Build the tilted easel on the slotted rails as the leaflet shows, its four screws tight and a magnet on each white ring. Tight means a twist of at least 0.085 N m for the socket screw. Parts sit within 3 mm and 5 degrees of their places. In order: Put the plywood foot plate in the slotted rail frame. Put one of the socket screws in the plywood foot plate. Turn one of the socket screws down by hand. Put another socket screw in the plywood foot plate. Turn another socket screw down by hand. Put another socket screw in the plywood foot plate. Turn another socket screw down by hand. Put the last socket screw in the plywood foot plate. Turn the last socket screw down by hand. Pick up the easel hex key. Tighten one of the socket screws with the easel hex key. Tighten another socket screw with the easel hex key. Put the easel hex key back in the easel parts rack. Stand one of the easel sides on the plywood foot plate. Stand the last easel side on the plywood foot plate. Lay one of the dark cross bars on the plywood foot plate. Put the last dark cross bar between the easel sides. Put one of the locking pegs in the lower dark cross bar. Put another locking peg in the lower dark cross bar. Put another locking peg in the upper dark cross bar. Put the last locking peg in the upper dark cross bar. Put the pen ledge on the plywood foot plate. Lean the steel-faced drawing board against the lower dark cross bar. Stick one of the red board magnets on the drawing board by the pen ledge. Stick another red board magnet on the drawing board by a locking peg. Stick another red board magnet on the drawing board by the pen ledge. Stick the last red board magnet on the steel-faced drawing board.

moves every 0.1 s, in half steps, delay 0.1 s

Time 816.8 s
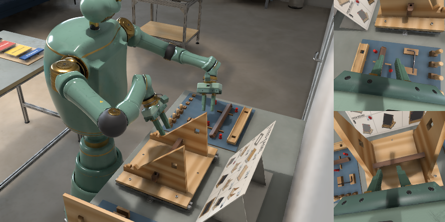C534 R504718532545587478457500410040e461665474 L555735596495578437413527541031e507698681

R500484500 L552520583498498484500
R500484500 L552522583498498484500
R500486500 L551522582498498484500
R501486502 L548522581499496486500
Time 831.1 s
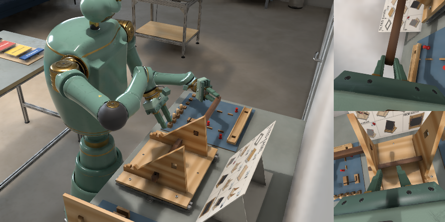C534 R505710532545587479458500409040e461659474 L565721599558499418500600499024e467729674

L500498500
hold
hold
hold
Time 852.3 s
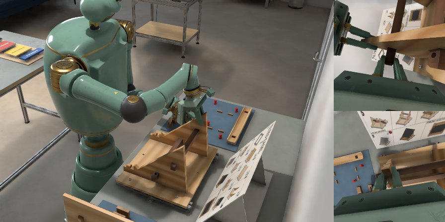C534 R541711537531594485457500409015e476663491 L540721548557499418500600499024e453735638

L497498492
L495498494
L496498495e504500502
hold
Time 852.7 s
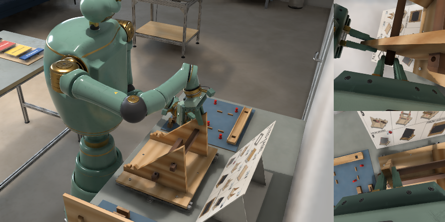C534 R541711537531594485457500409015e476663491 L540721546557499418500600499024e453735637

hold
hold
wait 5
L498498497e505500504
L496498495
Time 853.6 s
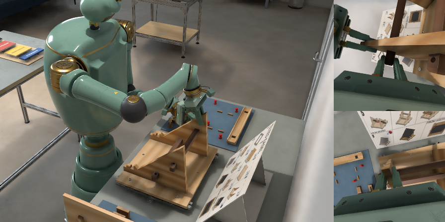C534 R541711537531594485457500409015e476663491 L539721546557499418500600499024e453735637

L496500495e506500505
L496500495
L496498495
L496498495
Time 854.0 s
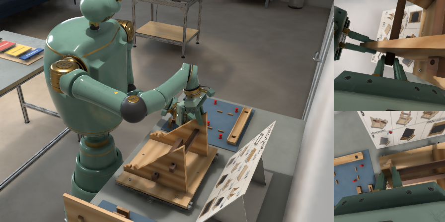C534 R541711537531594485457500409015e476663491 L539721545557499418500600499024e454735638

hold
hold
hold
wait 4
L498498501502500499514
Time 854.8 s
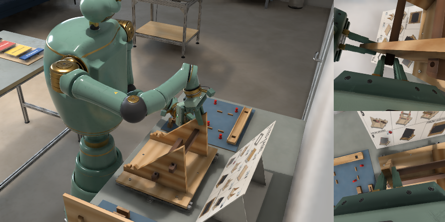C534 R541711537531594485457500409015e476663491 L539721544557499418500600499024e454735637

L498498501502500499509
hold
L500500500
hold
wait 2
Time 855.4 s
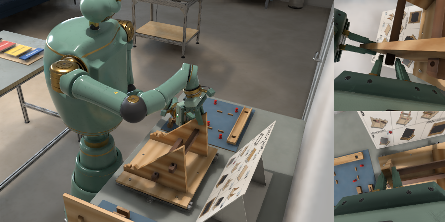C534 R541711537531594485457500409015e476663491 L539721544557499418500600499033e454735637

hold
L493500510
L484500522
L481500529
L485500531501500504500
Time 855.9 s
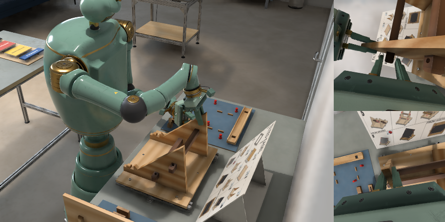C534 R541711537531594485457500409015e476663491 L537721547557500418500600500033e452735639

L492500543504500512500
L500500557508500517500
L505502564509500518500
L508502564510502520500
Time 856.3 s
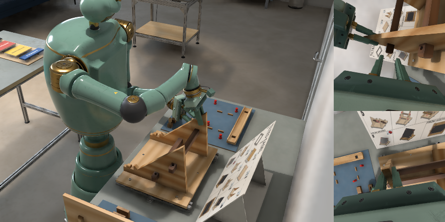C534 R541711537531594485457500409015e476663491 L535722558557508418491600503033e448736644

L509502563510502520500e509500528
L507502560509500518500
L503502538506500511500
L502500513
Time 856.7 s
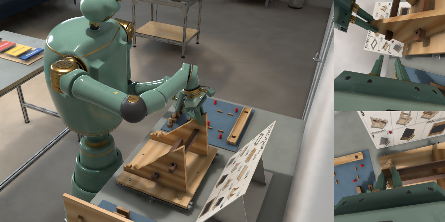C534 R541711537531594485457500409015e476663491 L537722570554521419478597510033e449736651

L501498502501500502500
hold
hold
hold
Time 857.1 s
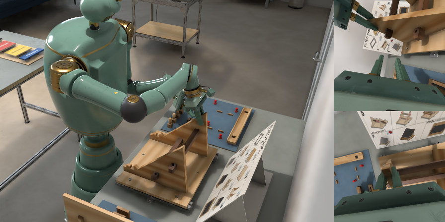C534 R541711537531594485457500409015e476663491 L537722571554522419476597511033e450736652

R500500500500500500519 L501502514503500508503
R500498500 L501504529506500515500
L501506542511500524495
R498496501 L499506548514500529500e531496525
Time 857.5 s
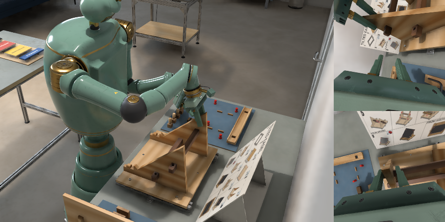C534 R541711537531594485457500409034e476663491 L537723575552529420469594514036e451736654

R497494500 L498506554515500531500
R496488501 L496506555514500532500
R491474504 L495506554515502534500e548486544
R485460506 L496506555515502534500
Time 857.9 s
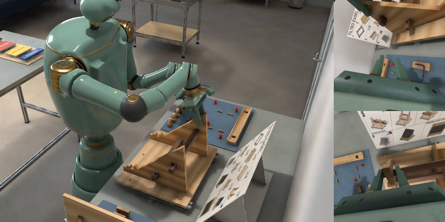C534 R540709537531594485457500410034e476663491 L537724586543548424449583523030e459734661

R483452508 L496504555517500532500
R482454509500500500496 L496506555515500531503
R481464512500494500500 L492510553514502532500e549468556
R478476517501490502500 L491512552515502534496
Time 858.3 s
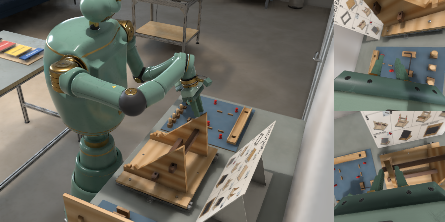C534 R536699539531594485458500409030e475656490 L536726598530565430432566531033e469729672

R475492523503482500500 L488514551515500534500
R473506527504474499500 L485514551515500534500
R470514530506470501500 L483514550515502534500e530458547
R471514529504472502500 L483512548515502531500
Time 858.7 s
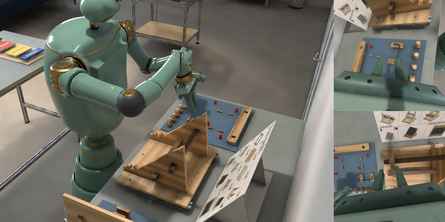C534 R531699544533594493472502404030e474656488 L533729609513577438418544538028e478721684

R471512529503472500500 L483514548515500531500
R470514530504472499500 L484514549515500534500
R471512531506470501500 L484512549515502534500
R471512531506470501500e496532498 L483514548514502532500
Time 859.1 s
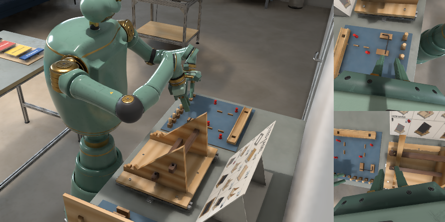C534 R525702551533594502493505400030e473660486 L530732619494585447411519541028e483712693

R471512531504472499500 L481528544512500526500
R471510529503474500500 L480540537508500517500
R477508522503478500500 L482542526504500509500e478512504
R483506518503484500500 L487536512
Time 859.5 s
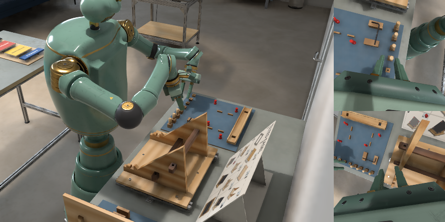C534 R519704557532594511514507401030e472666486 L526738628479586453409501542028e484706698

L492522503
R498500504
hold
hold
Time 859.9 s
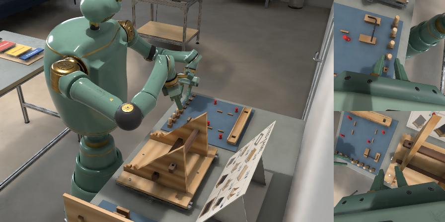C534 R518705559531594514518508402030e472668486 L525742629479586454409500542028e481709698

R496506508502492499503
R493516518500484497500
R490522527501476494497
R488524534501472494500
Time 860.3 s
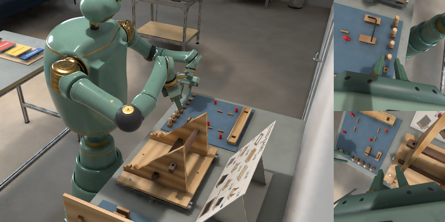C534 R517707561531594517526508404031e472670487 L525742629479586454409500542028e481708698

R488526534501470494500
R488530534502470493500
R486530535502468493500
R485528534502468493500e494546515
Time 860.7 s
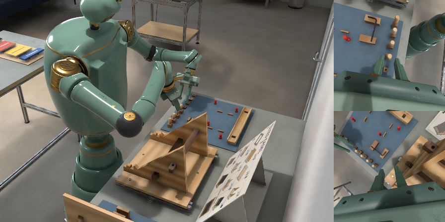C534 R515713569531592525547508412029e472678489 L525742629479586454409500542028e481708698

R485526534502470493500
R486528535502470493500
R487526537501470494500
R486528535501470494500
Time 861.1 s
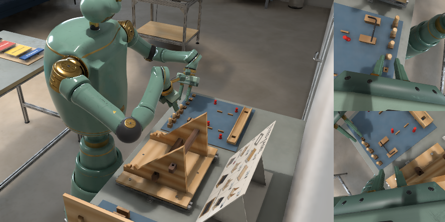C534 R512719576528590533566506425029e471686492 L525742629479586454409500542028e481709698

R486528535502470493500
R486528535502470493500
R487538537502472493500
R489550536502476493500
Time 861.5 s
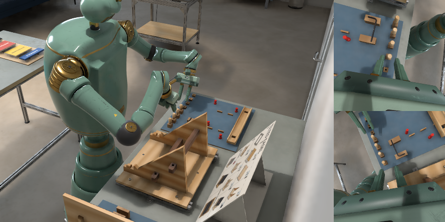C534 R510725584524589539581503442029e470693496 L525742629479586454409500542028e481709698

R492562536502478493500
R495568536501482494500
R497556530502488496500e480540527
R497538520503492498500
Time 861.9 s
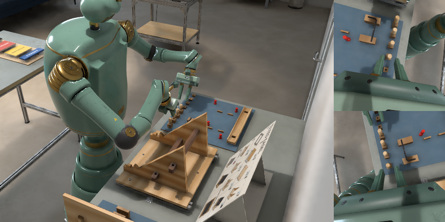C534 R508737591522587543589501454029e467702502 L525742629479586454409500542028e481709698

R497518510502496499500
hold
hold
hold
hold
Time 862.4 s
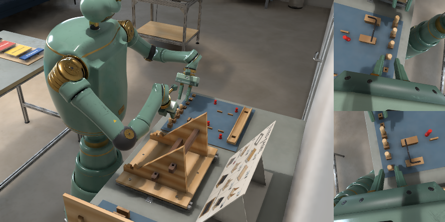C534 R508742593521587545590500457029e465706504 L525742629479586454409500542028e481708698

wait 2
R501510504500500500497 L496512498500500500497
R500522507 L494524495
R500528507499500498500 L494528492
R502526506 L494524492502500499500
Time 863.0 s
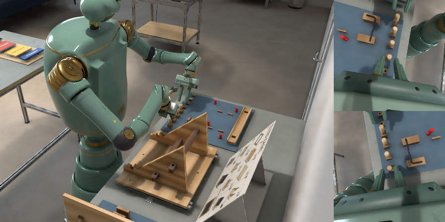C534 R508745594521587545590500457026e464707505 L524745628479586454409500542025e480710697

R502520506 L495522494
R502514503 L498516497
R502512503 L499512496
R501512504 L499510496
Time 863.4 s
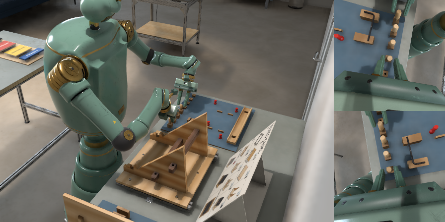C534 R509749595521587545591500457026e463709507 L524750627479586454409500542025e478712695

R501508504 L499506498
hold
hold
hold
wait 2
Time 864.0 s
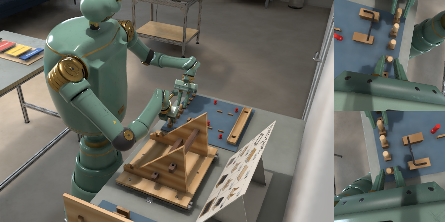C534 R509751596521587545591500457026e463709508 L524751627479586454409500542025e478713694

hold
R500498500500500500495 L499500498500500500495
L499500496
hold
R500500500 L498498497
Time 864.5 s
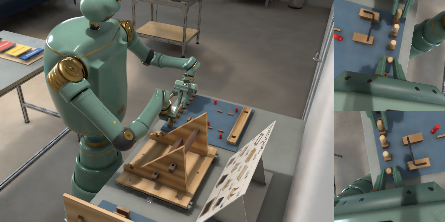C534 R509751596521587545590500457021e463709508 L524751626479586454409500542020e478713694

hold
L499500498
hold
hold
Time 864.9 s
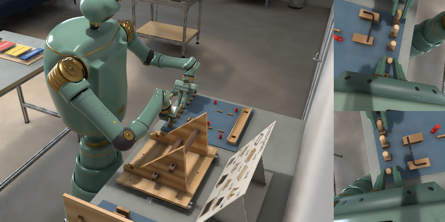C534 R509751596521587545591500457021e463709508 L523751626479586454409500542020e478713694

R500498500500500500480 L500498500500500500480
hold
hold
L498500501
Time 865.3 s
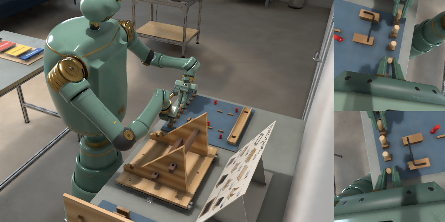C534 R510751596521587545591500457015e463709508 L523751626479586454409500542014e478713694

hold
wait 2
R499492498 L500490500
R499484498 L500482500
R500478500 L500480500e505496504
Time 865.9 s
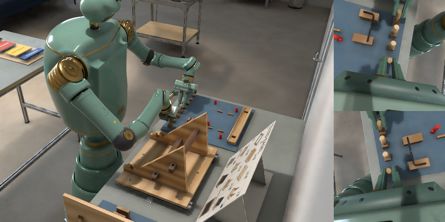C534 R510750596521587545591500457015e463709508 L523750626479586454409500542014e478713694

R500478500 L498480501
R500478500 L498480501
R500478500 L500478500
R498472501 L500470500
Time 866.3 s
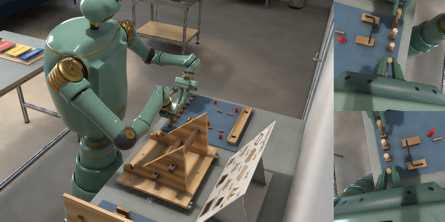C534 R510746596521587545590500457015e465707507 L523746626479586454409501542014e480711696

R498462501 L499460498
R498454501 L498454501
R498454501 L500454500
R500470500 L500470500
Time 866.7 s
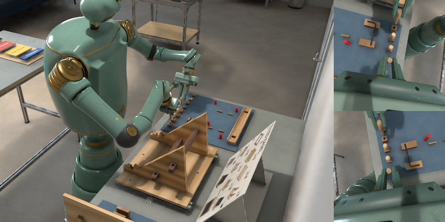C534 R509738596522587545590500457015e468704507 L523738626479587455409500542014e483707698

hold
hold
hold
hold
R491486482 L499494486e506508488
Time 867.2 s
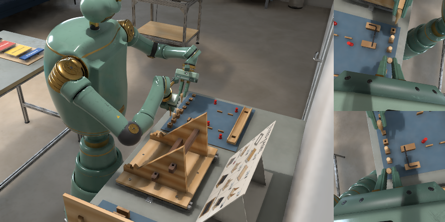C534 R510735596521587545590500457015e469701506 L523735626479586454409500542014e484704699

R484470462 L497488470
R480454443 L494482455
R477448432 L493480448
R474456427e473476433 L495478444
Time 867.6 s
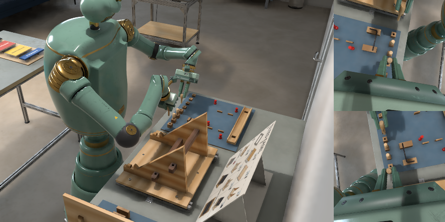C534 R507729589522587545590499457015e468698499 L523733621479586454409500542014e487706696

R472470421 L495476444
R468486417 L495476444
R468496414 L497478442498500501500e532506456
R468498414 L499482441
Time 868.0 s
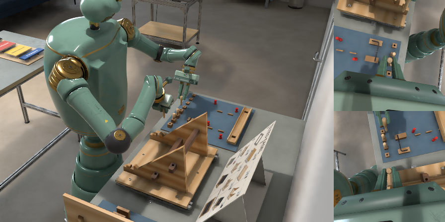C534 R502722575522587545590499457015e460694484 L522729610479587455409500542014e495706689

R466494413 L500488440
R466494413 L502492442
R466496413 L504496442e522510446
R466496413 L504498442
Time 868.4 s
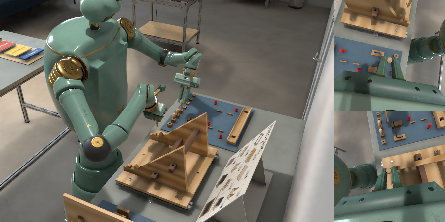C534 R494721555522587545590499457015e444690470 L522726596478586454410500543014e501707678

R467496415 L504498442
R467496415 L504496442
R467498415 L506496441e514504442
R466496413 L506496441
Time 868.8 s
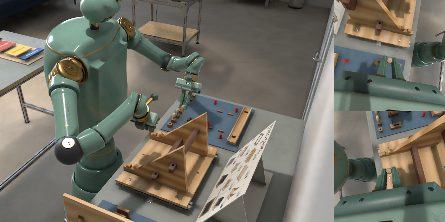C534 R487721536522587545590499457015e424682460 L523725583478586454410500543014e506708667

R464494412 L506496441
R463496413 L503496440
R467498415 L503494440
R483500413 L503496440e506498441
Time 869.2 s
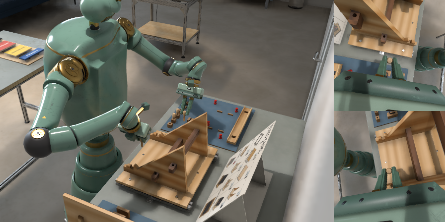C534 R480720520522587545590499457015e405671456 L524725572478586454410500543014e508708654

R499502411 L504496442
R510506413 L502498449
R519510421 L499498458
R546514438 L495500469
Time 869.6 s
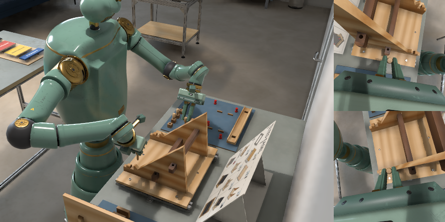C534 R478720499521587545591500458015e396664456 L525724558478586454410500543014e510707643

R569518459 L493500478
R572518479 L493502480
R558512497 L491502482e491506482
R533506508 L490502487
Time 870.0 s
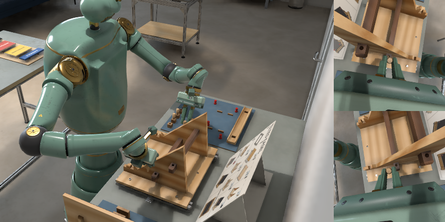C534 R489724489521587546591500458015e406672456 L524725552478586454409500542014e509707638

R514502509 L491500492
R505502506 L495500496
hold
L500500500
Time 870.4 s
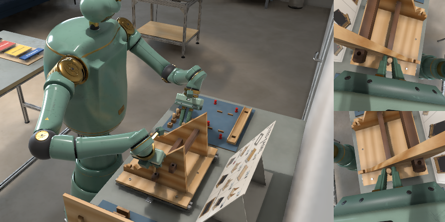C534 R494725490521587545590500457015e410675457 L522725550479586454409500542014e508707635

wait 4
R498498501 L500500500
L500504500
L497508500
L497508500
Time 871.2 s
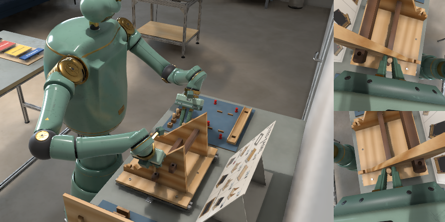C534 R494725490521587545591500457015e410675457 L522725550478586454409500542014e508707635

L498508501
L498508501
L498506501
L500504500
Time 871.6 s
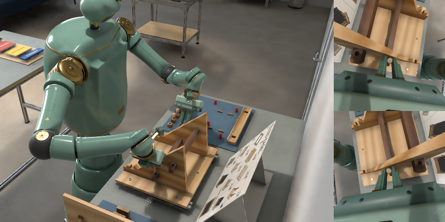C534 R494725490521587545591500457015e410675457 L522727550478586454409500542014e507709636

L500504500
L500506500
L500508500
L500508500
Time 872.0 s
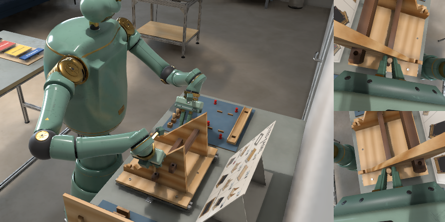C534 R494725490521587545590500457015e410675457 L522729550478586454409500542014e507709636

L498510501
L498510501
L498510501
L498510501
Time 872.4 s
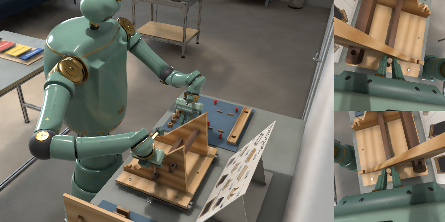C534 R494725490521587545591500457015e410675457 L522731550478586454409500542014e506710636

L500512500
L500512500
L500510500
L498510501
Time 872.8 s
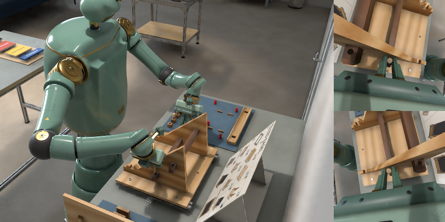C534 R494725490521587545591500457015e410675457 L522733550478586454409500542014e505711636

L498510501
L500510503
L501508502
L500504500
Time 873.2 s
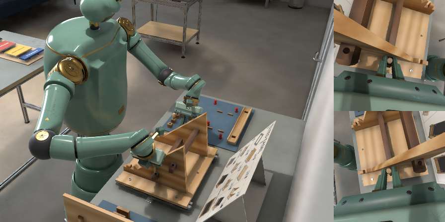C534 R494725490521587545591500457015e410675457 L522736550478586454409500542014e504712636

hold
hold
L500500500500500500515
L500498500500500500512
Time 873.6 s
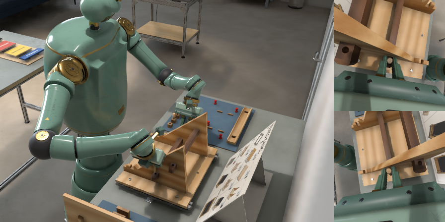C534 R494725490521587545591500457015e410675457 L522736550478586454409500542017e504712636

hold
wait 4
R500500500
R501504502
R502506503
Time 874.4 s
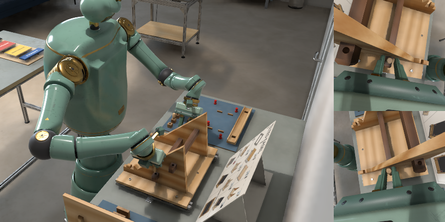C534 R494725490521587545590500457015e410675457 L522736550478586454409500542026e504712636

R501506502
R500504500
R500504500
R500504500
